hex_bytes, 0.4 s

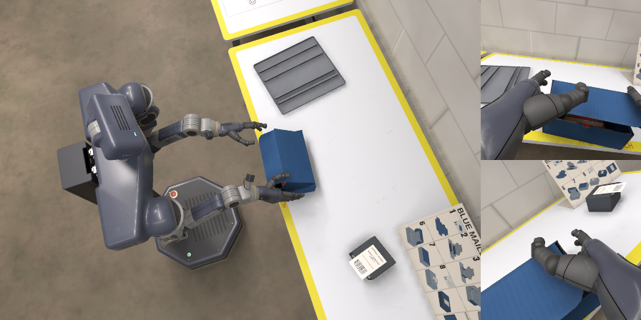R 19 1437 415, 46 53 72, 82 7 -57, 66, tips 81 62 86, 27 144 96, 4 142 112, -14 121 116, -31 104 102. L -111 1374 545, 53 69 -49, -78 17 -60, 65, tips 74 -63 94, 27 -143 97, 4 -142 112, -14 -121 116, -34 -107 100. Base. Camera 2353, -10 94 33, 99 10 0

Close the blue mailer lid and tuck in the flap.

8027FD80380080080075B7338FD7C8800800800800800800800800800800800800825A588A3670534D2D533800800800800800800800800800800800800800800800800800800
